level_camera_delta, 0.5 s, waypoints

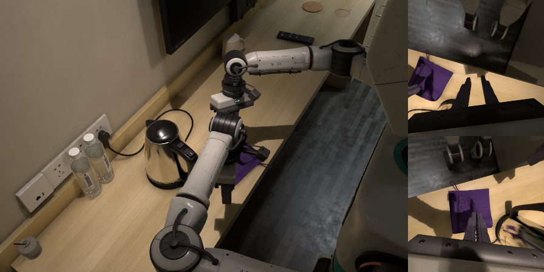R 32 900 774, -7 96 -25, -85 -20 -50, 3. L 16 855 546, 0 100 -1, -14 -1 -99, 30. Camera 1739, -4 75 66, 100 5 0

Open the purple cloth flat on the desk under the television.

R510511547468554493502 L507541546501507502500
